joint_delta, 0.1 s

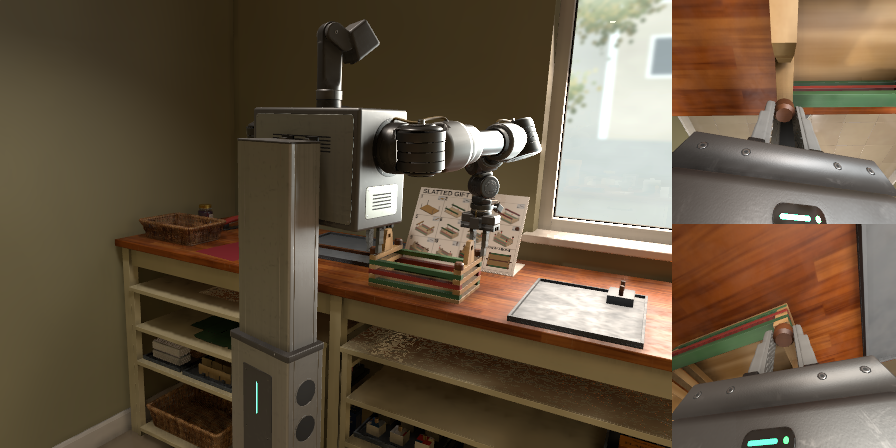R joints 95 12 -113 73 -70 11 -30, 600 -145 123, 0 0 -100, 4 -100 0, 26. L joints 99 9 -115 126 -66 -5 20, 374 96 125, 0 0 -100, -6 -100 0, 26. Torso joints 874. Base. Camera -904 -900 515, 73 66 -19, 68 -74 3

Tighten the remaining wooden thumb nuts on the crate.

R496501507495494496824474 L506500492496513503163474 T499 B500500500
